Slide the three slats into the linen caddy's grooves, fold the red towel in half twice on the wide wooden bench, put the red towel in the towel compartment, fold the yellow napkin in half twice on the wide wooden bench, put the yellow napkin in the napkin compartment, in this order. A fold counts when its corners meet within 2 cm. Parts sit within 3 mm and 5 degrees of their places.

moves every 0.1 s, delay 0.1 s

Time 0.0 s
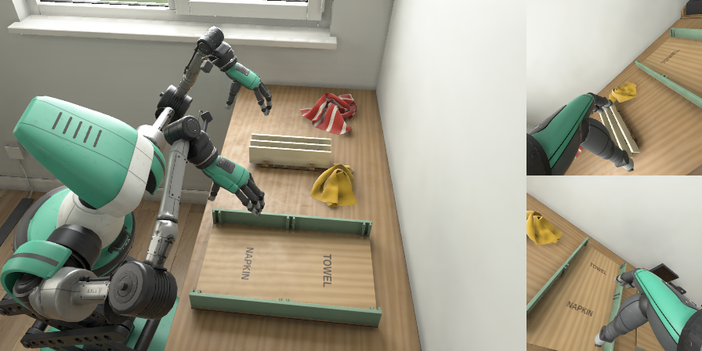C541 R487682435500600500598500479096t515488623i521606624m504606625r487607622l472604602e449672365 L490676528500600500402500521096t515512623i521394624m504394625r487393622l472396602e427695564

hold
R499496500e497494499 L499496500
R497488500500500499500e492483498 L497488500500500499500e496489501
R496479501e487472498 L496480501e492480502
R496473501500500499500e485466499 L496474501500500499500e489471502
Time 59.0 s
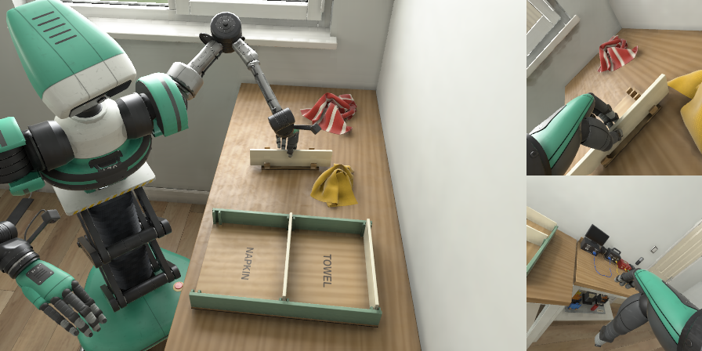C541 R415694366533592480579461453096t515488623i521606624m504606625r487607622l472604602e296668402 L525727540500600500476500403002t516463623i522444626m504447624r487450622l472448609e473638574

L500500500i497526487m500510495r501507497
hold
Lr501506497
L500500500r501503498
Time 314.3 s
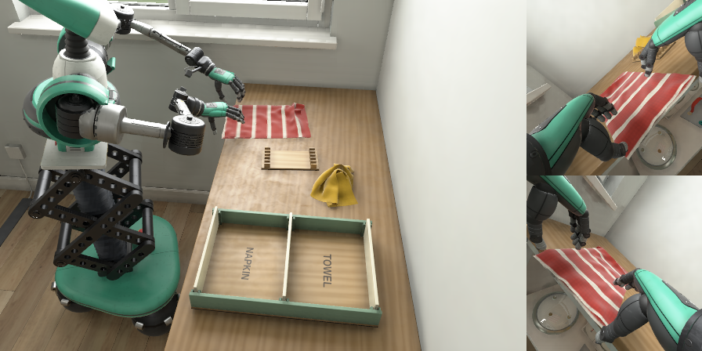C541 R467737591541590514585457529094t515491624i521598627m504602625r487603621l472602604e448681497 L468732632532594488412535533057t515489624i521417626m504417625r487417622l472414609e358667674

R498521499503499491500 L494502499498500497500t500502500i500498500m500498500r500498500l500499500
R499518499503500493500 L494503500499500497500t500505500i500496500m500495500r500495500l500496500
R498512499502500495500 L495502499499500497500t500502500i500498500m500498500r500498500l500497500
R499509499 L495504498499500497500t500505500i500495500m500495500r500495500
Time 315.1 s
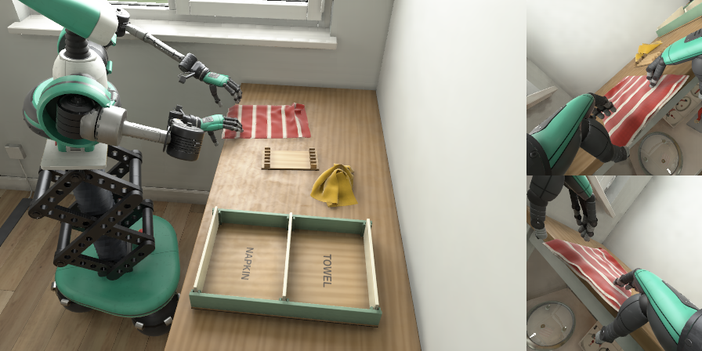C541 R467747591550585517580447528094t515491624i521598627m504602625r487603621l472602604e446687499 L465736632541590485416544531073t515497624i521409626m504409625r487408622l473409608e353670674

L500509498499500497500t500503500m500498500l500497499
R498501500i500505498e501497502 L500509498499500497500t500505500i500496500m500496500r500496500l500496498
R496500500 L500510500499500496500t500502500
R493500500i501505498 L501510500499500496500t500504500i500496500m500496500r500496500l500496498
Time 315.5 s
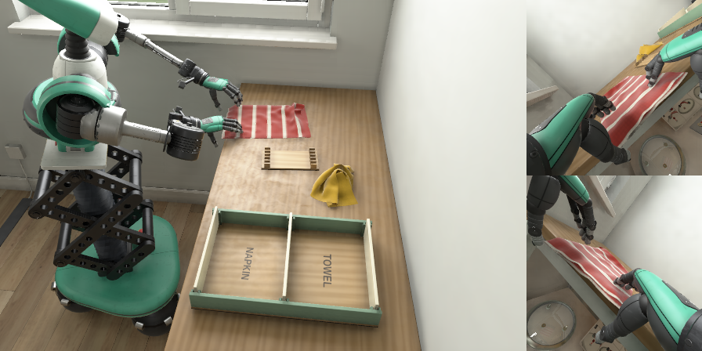C541 R466748591550585517580447528095t515491624i521600626m504602625r487603621l472602604e446687500 L466740631546587483418549530082t515502624i521405626m504405625r487404622l473407608e351677673

R491500500i501505498 L503509500499500497500
R492499499i501505498 L506506499499499498500i500498500m500497500r500497500l499495498
R494499499 L508504498499499498500i500499500
R498497499i500503499 L509502497
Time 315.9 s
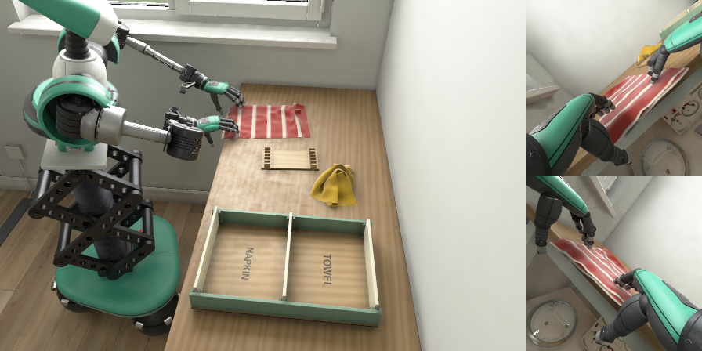C541 R463747590550585517580448528096t515491624i521601626m504602625r487603621l472602604e446688500 L468743630549585482420552528087t515504624i521402626m504402625r487401622l473402606e351683671

R502494500t500501500i500501499m500499500r500499500l500499501 L509500497
R506490501 L509499497
R509489501t500503500m500497500r500497500l501500500 L509499497
R513491501t500504501i500504499m500499500l500499501 L508498498
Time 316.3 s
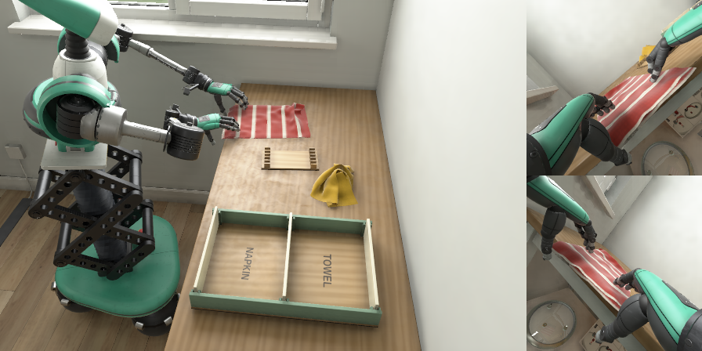C541 R465744591549585517581448528092t515492624i521598627m504601625r487602621l472600605e447686499 L472743629549585482420552528088t515504624i521402626m504402625r487401622l472402605e355684671

R515494500t500509502i500502500m500498501r500497500l500499501e503492497 L507498498
R512496500t500502500i500501499m500498500 L506499498
R509497500 L504500499
R505498500t500501500i500501500m500499500 L502500500
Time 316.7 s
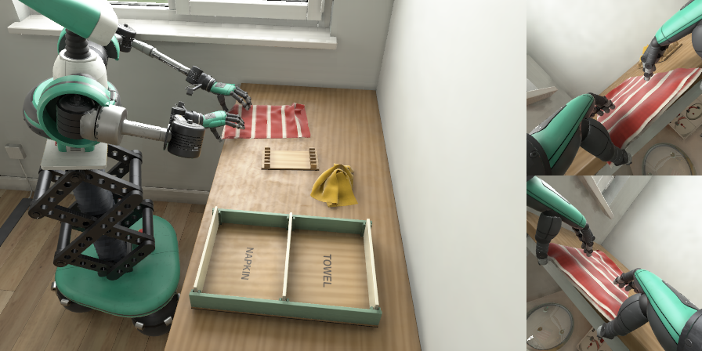C541 R471742591550585517581448528087t515497624i521599626m504598625r487599621l472598606e448684498 L475743629549585482420552528088t515504624i521402626m504402625r487401622l472402605e358685671

Rt500498500i500499500
hold
hold
R500501500t500501500m500498500r500498500l500501500 L499500500t500499500i500501500m500501500r500502500l500501500
Rt500504501m500499500r500497500l500499501 Lt500495501i500502500r500506500l500504502
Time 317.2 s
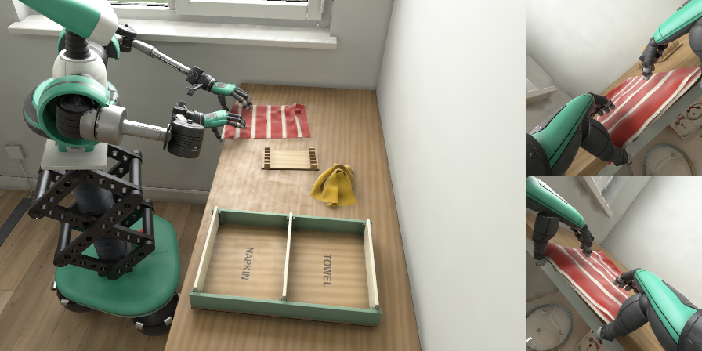C541 R471742591550585517581448528088t515495624i521598626m504599626r487599621l472598606e448684498 L475743629549585482420552528088t515504624i521402626m504402625r487401622l472402605e358685670

R500502500t500514502i500495501m500497500r500497500 L498500500t500498500i500501500m500502500r500502500l500501501
Rt500503500i500497500m500496500r500496500l500497501 L498500500t500495501i500502500r500504500l500503501
R499500499t500500499 L498499500t501484501i499508501m500505500
R499497499t500497499i500499499m500496500r500496500l500499501 L498497500t500498500i500504500r500503500l500502501
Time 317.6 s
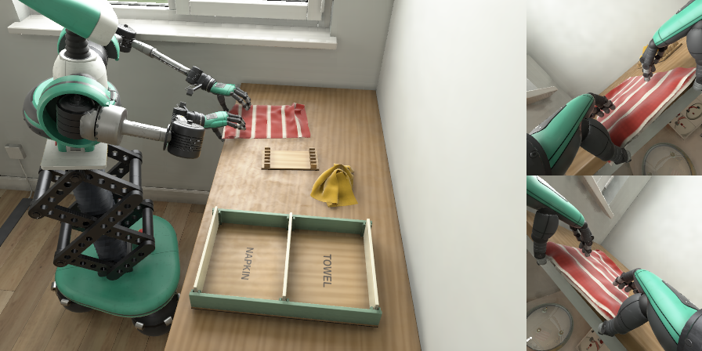C541 R471743591550585517581448528076t515503626i521594626m504595626r487595621l473594608e447684498 L474743629549585482420552528081t515500625i521404626m504403625r487406622l473407608e357685671

R499496499t500500499i500498499 L498497501t500501499i500503500m500504500
R498496500t500503500i500497500m500496500r500496500l500499500 L498497501t500501500r500504500l499500500
R498496500i500496500 L498497500t501483499i500508500m500505499r500504500l500502501
R499496500t500507500i500496500r500496500l500497501 L499496500t500499499i500503499m500505500r500504500
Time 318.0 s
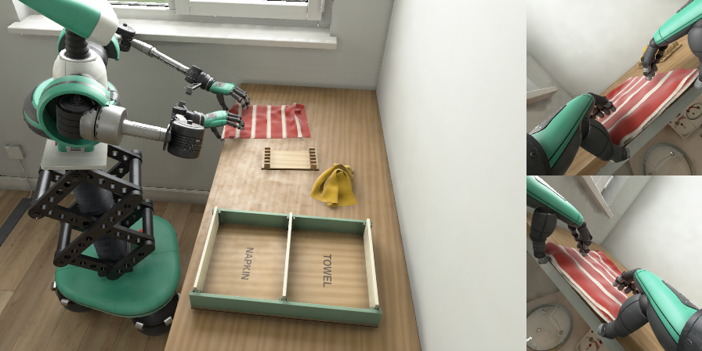C541 R470741591550585517581448528073t515503625i521591626m504590626r487590621l473591608e448684498 L473741629549585483420552528068t515492625i521410626m504409625r487410622l473409608e356684671

R499496499t500501500i500499500m500498500 L499497501t500502499i500502499
R498496499t500503500i500496500m500495500r500496500l500496501 L498497501t500498499i500504499m500506500r500505500l500505500
R498496499i500498500m500499500r500496500l500496501 L499497500t500488499i500507500m500506500r500508500l500508500
R499497499t500513499i500493500m500498499r500496500 L499497500t500497500i500504500m500504500r500504500l500503500
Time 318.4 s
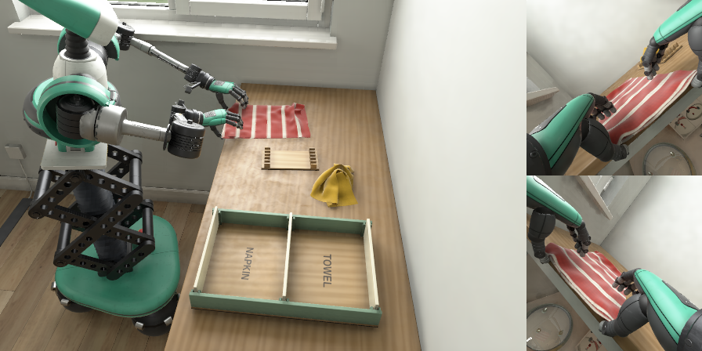C541 R469740590549585517581448528065t515506625i521587626m504587626r487586621l473587609e448683497 L473740629549585482420552528055t516487624i521417625m504416625r487416622l473415609e356683671

R499497499t500503500i500497500m500496500r500497500l500497500 L499497500t500498500i500504500m500502500r500506500l499505500
R499497499t500503500i500496500r500496500l500496500 L499497501t500503500m500502500r500502500l500501500
R499497499t500501500i500496500m500495500 L499497500t500497500i500502500m500501500r500505500l500505500
R499497499t500503500i500495500m499495500r500495500l500496500 L499496500t500491499i500504500m500502500r500504500l500503500
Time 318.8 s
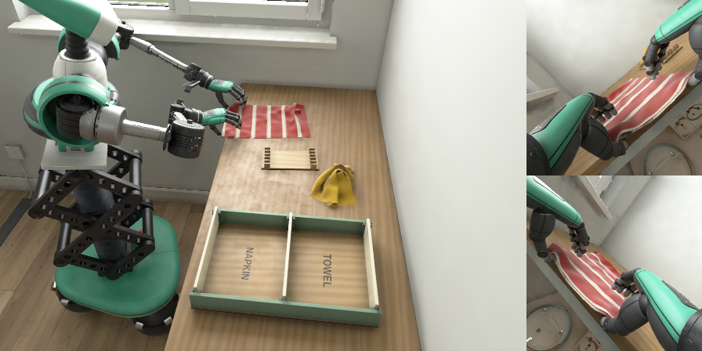C541 R469739590550585517581448528055t515512625i521582626m505583625r487582621l473583609e448683497 L472739629549585483420552528051t515485624i521420625m504419625r487420622l473419609e355682672

R499496500t500504500i500495500m499495500 L499496500t500498500i500503500m500504500r500502500l500501500
R500497500t500504500i500498500m500499500r500495500l500495500 Lt500493499i500504500m500503500r500503500l500503500
R500498500t501514498i500493499m500497499r500495500l500495500 L500499500t500504500i500500501m500503500r500499500l500499500
Rt500502500i500498500m500499500r500498500l500498500 Lm500501500
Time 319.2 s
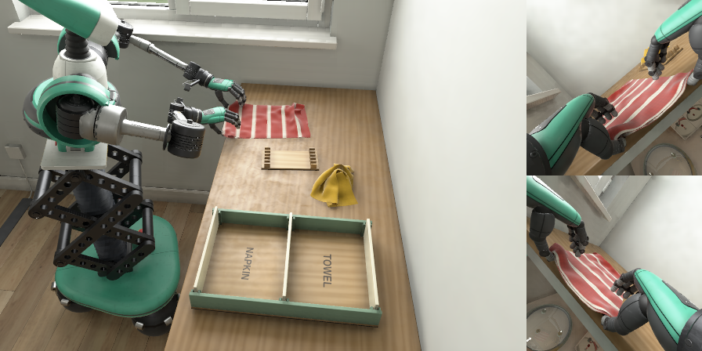C541 R469738590550585517580448528044t515518624i521577625m504579625r487576621l473578609e448682497 L472738629549585482420552528041t515479624i521424625m504422625r487424622l473422609e355681672

Rt500498500i501500500r500502500l500502500 Li500499500
Ri500503501
Ri500502500
hold
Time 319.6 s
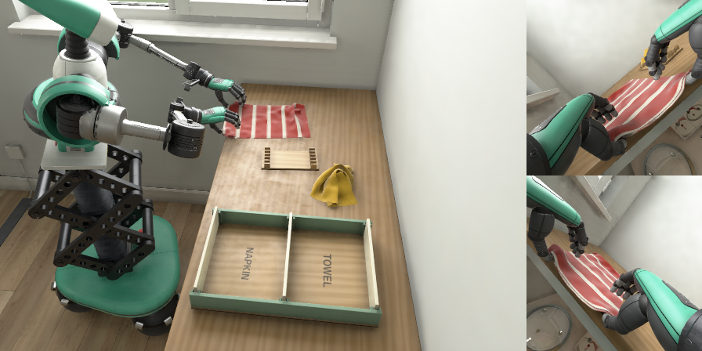C541 R469737590550585517581448528046t515517624i521577626m504578625r487578621l473579609e448682497 L472738629549585482420552528046t515484624i521423625m504423625r487422622l473420609e355681672

hold
R498501499t500503500i500496500m500496500r500496500l500497500e501497501 L498499500t500496500i500504500m500504500r500504500l500504500
R497501499t500508499m500498499r500494500l500495500 L497499501t500493500m500502500r500506500l500506500
R497500499t500502500i500498500m500498500r500499500l500499500 L496498501t500498500i500501500r500502500l500501500
R497501499t500504500i500495500m500495500r500495500l500496500 L496498501t500497500i500505500m500505500r500505500l500504500
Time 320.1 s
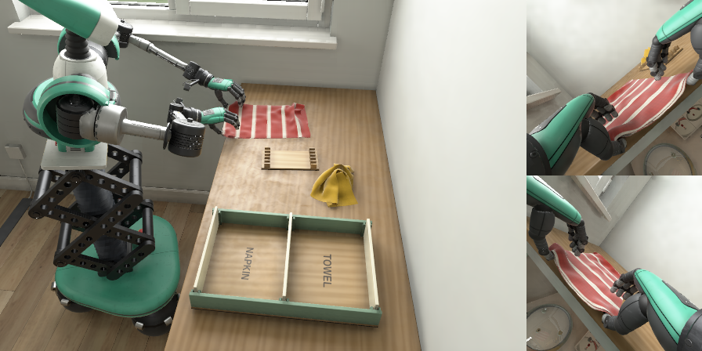C541 R468738590550585517580448528038t515522624i521574625m504575625r487574621l473576610e448682497 L471738630549585482420552528039t515479624i521426625m504425625r487427622l473424609e354680672

R497501498t500503501i500495500m500496501r500495500l500496500 L497499501t500497500r500506500l500505500
R497501498t500506500i500495500m500494500r500493500l500494500 L497499501t500494500i500507500m500507500r500506500l500507500
R498501499t500504500i500495500m500495500r500495500l500496500 L497499501t500491500m500505500r500506500
R498501500t500505500i500495500m500495500r500495500l500495500 Lt500495500i500505500m500505500r500506500l500505500
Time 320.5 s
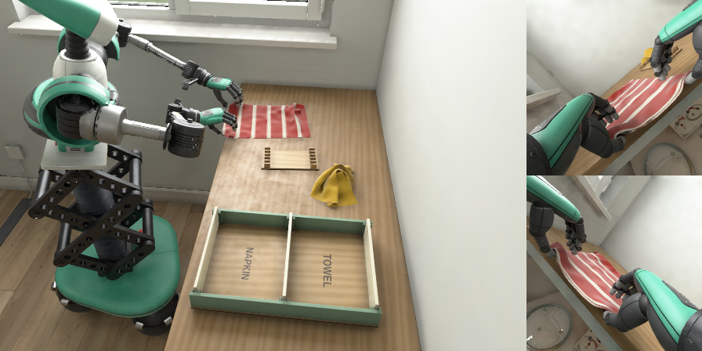C541 R467738589550585517581448528028t515526624i521569625m504569625r487568621l472571610e448682497 L470737630549585482420552528027t515475624i521432625m504432625r487433622l473430609e353680672

R497500500t500504500i500495500m500495500r500495500l500495500 L498501501i500505500m500505500l500505500
R496500499t500504500i500494500m500495500r500495500l500495500 L497501501t499498500i500505500m500505500r500506500l500505500
R497500499t500504500i500494500m500495500r500495500l500494500 L497500501t499497500i500505500m500505500l500505500
R497500499t500504500i500494500m500495500r500495500l500494500 L497501501t500495500i500505500m500505500r500505500l500505500
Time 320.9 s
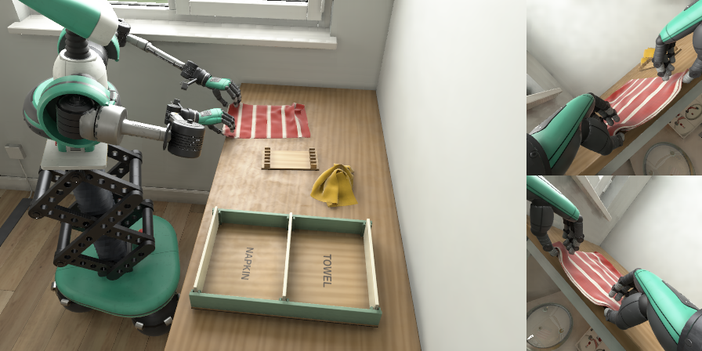C541 R466739589550585517581448528018t515529624i521563626m504564625r487562621l472566610e448683497 L469738631549585482420552528019t515471624i521437625m504437625r487439622l472435609e352680672

R497500499t500505500i500495500m500495500r500496500l500495500 L498500501i500505500m500505500l500505500
R498500499t500505500i500494500m500495500r500495500l500494500 L498501500t500497500i500505500m500505500r500505500l500506500
R498500499t500505500i500494500m500495500r500495500l500494500 L498500500t500497500i500505500m500505500r500506500l500506500
R498501499t500505500i500494500m500495500r500495500l500494500 L498500501t500497500i500505500m500505500r500506500l500506500
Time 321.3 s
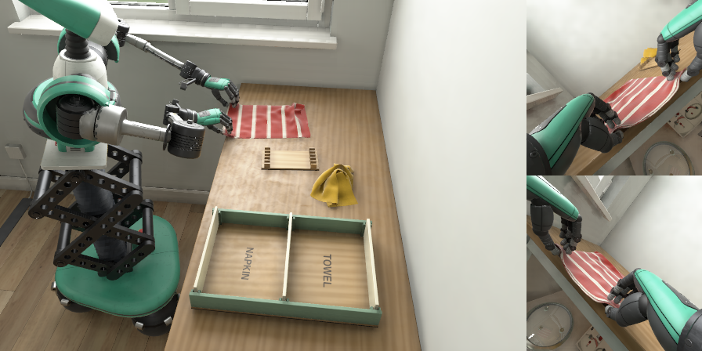C541 R465739588550585517580448528006t516535625i521556626m504558626r487557622l472558610e448683497 L468738631549585483420552528009t515467624i521443626m504443625r487444622l472442609e351680672

R498500499t499505500i500493499m500494500r500495500l501494500 L498500501t500496500i500506500m500505500r500506499l500506500
Rt499505500i500493499m500494500r500495500l501494500 Lt500496501i500506500m500505500r500506499l500506500
Rt500507499m500494499r500495500 Lt500496501i500506499m500505500
Rt500509499i500497499r500495500l500497499 Lt500494500m500506500
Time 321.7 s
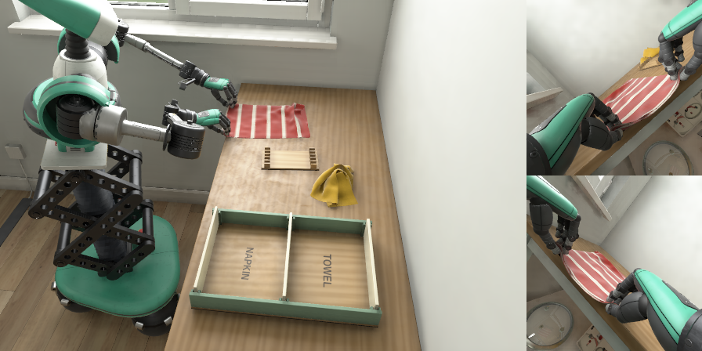C541 R464739588550585517580448528000t515537626i521551626m504552626r487551622l473551610e448683497 L468738631549585483420552528001t515464625i521449626m504448626r487452621l472449610e351680672

R500500500t502522492i498489496m501494497r500497500 Lt500491499i500504499m500505499
Rt504536482i497480491m501490494 Lt501485495i499507497m500504497
Rt506544473i497474486m502486492 Lt503469487i498516493m501509494
Rt506543474 Lt505456476i497523488m501513492
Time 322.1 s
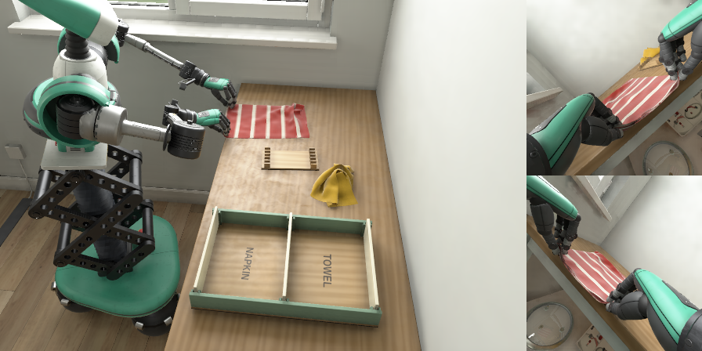C541 R464739588550585517580448528000t515540625i521551626m503551626r487547622l472549609e448683497 L468738631549585482420552528000t515464626i521451625m504449627r487453621l472451610e351680672

Rm503488493 Lt506454474i497524487m501514492
Rt506540476
hold
hold
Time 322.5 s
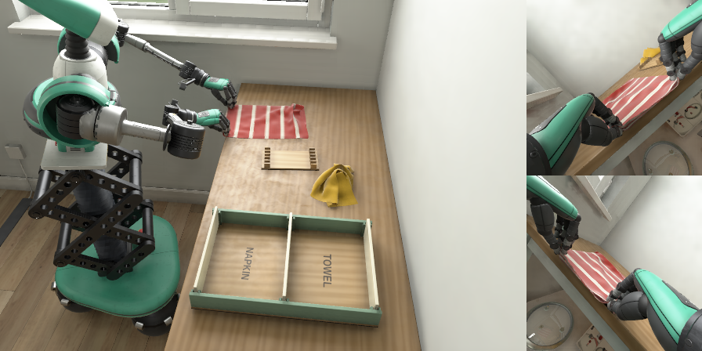C541 R464739588550585517580448528000t514543624i521552626m502549625r487547622l472549609e448683497 L468738631549585483420552528000t514460625i521451625m506449626r487453621l472451610e351680672

hold
Lt507458475
hold
hold
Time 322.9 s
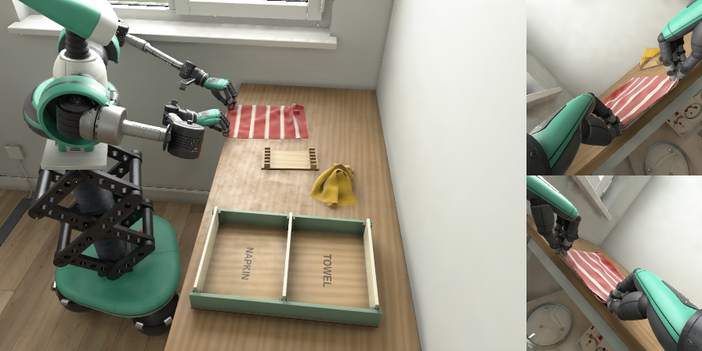C541 R464739588550585517580448528000t514543624i521552626m502549625r487547622l472549609e448683497 L468738631549585482420552528000t514460625i522451625m506449626r487453621l472451609e351680672

hold
hold
Li496524487
hold
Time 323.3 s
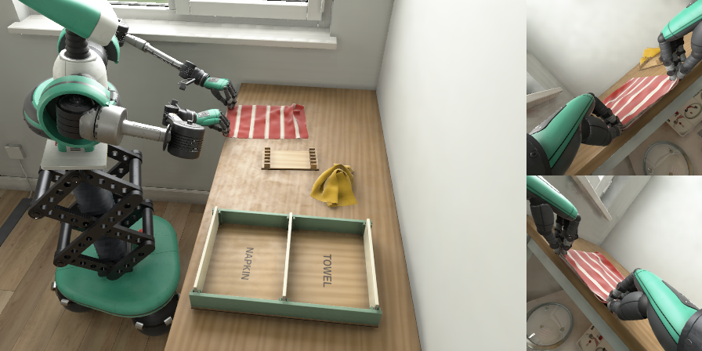C541 R464739588550585517580448528000t514543624i521552626m502549625r487547622l472549609e448683497 L468738631549585482420552528000t514460625i522451625m506449626r487453621l472451609e351680672

hold
hold
hold
hold
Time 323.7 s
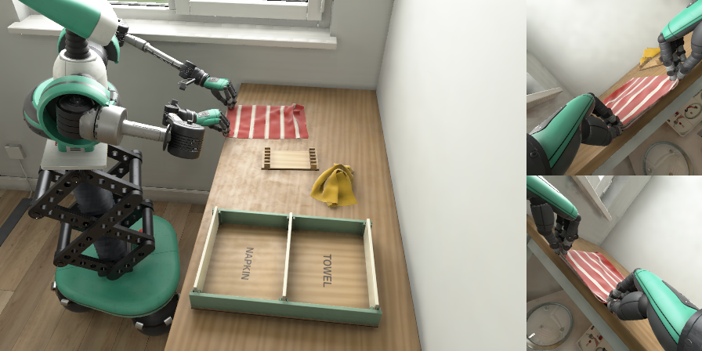C541 R464739588550585517580448528000t514543624i521552626m502549625r487547622l472549609e448683497 L467738631549585483420552528000t514460625i522451625m506449626r487453621l472451609e350679672

hold
hold
hold
hold
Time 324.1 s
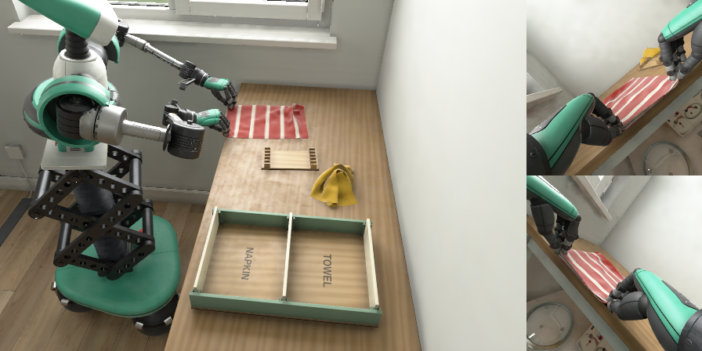C541 R464739588550585517580448528000t514543624i521552626m502549625r487547622l472549609e448683497 L468738631549585482420552528000t514459625i522451625m506449627r487453621l472451609e351680672

hold
hold
hold
hold
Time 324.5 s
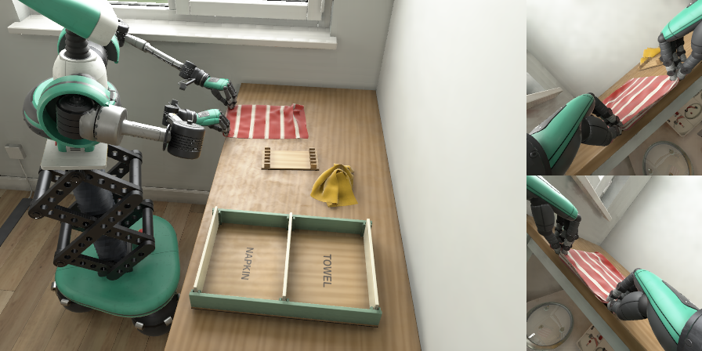C541 R464739588550585517580448528000t514543624i521552626m502549625r487547622l472549609e448683497 L468738631549585483420552528000t514459625i522451625m506449627r487453621l472451609e351680672

hold
hold
hold
hold
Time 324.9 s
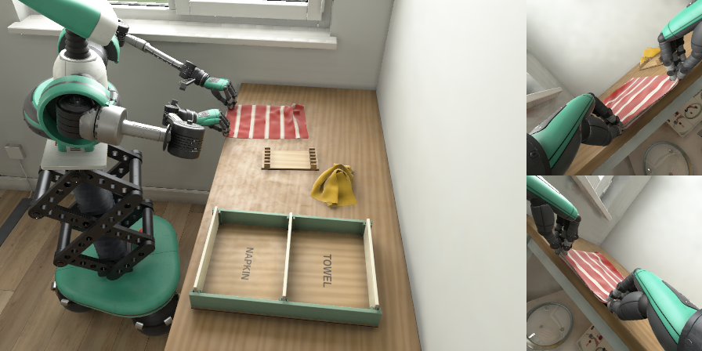C541 R464739588550585517580448528000t514543624i521552626m502549625r487547622l472549609e448683497 L468738631549585483420552528000t514459624i522451625m506449627r487453621l472451609e351680672

hold
hold
hold
hold
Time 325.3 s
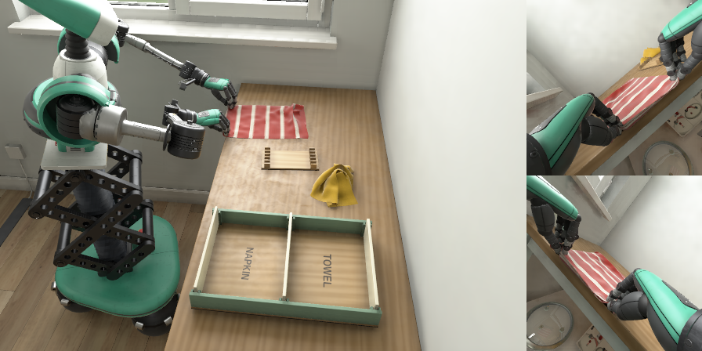C541 R464739588550585517580448528000t514543624i521552626m502549625r487547622l472549609e448683497 L468738631549585482420552528000t514459624i522451625m506449627r487453621l472451609e351680672

hold
hold
hold
hold
